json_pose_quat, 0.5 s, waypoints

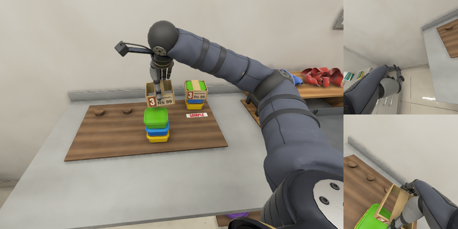R 563 -290 206, 2 0 -100, 89 -45 2, 96, tips 15 -12 123, 21 101 126, 4 98 125, -12 98 121, -28 96 107. L 528 332 216, -3 0 -100, -100 -2 3, 0, tips 33 -78 95, 28 -110 122, 5 -40 64, -10 -37 59, -22 -38 55. Base. Head -34 40. Camera 120 -48 502, 63 -43 -64, -56 -83 0
{"right": {"position": [0.563, -0.290, 0.206], "rotation": [0.006, 0.853, 0.522, 0.010], "gripper": 0.096, "thumb": [0.015, -0.012, 0.123], "index": [0.021, 0.101, 0.126], "middle": [0.004, 0.098, 0.125], "ring": [-0.012, 0.098, 0.121], "little": [-0.028, 0.096, 0.107]}, "left": {"position": [0.528, 0.332, 0.216], "rotation": [0.012, 0.713, -0.701, -0.010], "gripper": 0.000, "thumb": [0.033, -0.078, 0.095], "index": [0.028, -0.110, 0.122], "middle": [0.005, -0.040, 0.064], "ring": [-0.010, -0.037, 0.059], "little": [-0.022, -0.038, 0.055]}, "base": [0.000, 0.000, 0.000], "head": [-0.599, 0.698]}

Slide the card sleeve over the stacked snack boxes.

{"right": {"position": [0.541, -0.299, 0.206], "rotation": [0.005, 0.871, 0.492, 0.002], "gripper": 0.081, "thumb": [0.015, -0.001, 0.126], "index": [0.021, 0.095, 0.127], "middle": [0.004, 0.096, 0.125], "ring": [-0.012, 0.094, 0.122]}, "left": {"position": [0.529, 0.332, 0.216], "middle": [0.005, -0.040, 0.065]}}
